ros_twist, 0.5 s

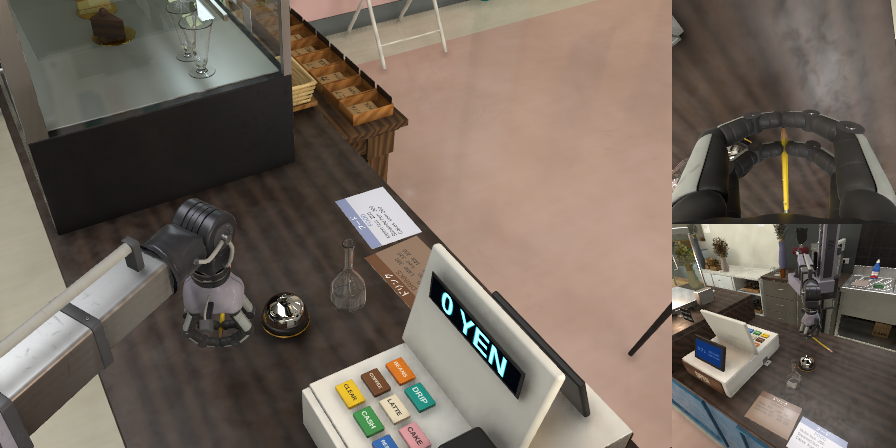R 241 673 87, -1 1 -100, -95 -31 0, 0, tips 18 -7 129, 18 4 129, -18 9 130, -18 -9 130. Camera 645 -31 1036, -21 72 -66, 96 28 1

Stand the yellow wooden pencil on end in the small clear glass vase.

twist: {linear: {x: 0.023, y: 0.039, z: 0.030}, angular: {x: 0.16, y: 0.64, z: -0.88}}
gripper: {position: 0.000}
thumb: {thumb_x: 0.000, thumb_y: 0.000, thumb_z: 0.000}
index: {index_x: 0.000, index_y: 0.000, index_z: 0.000}
middle: {middle_x: 0.000, middle_y: 0.000, middle_z: 0.000}
ring: {ring_x: 0.000, ring_y: 0.000, ring_z: 0.000}
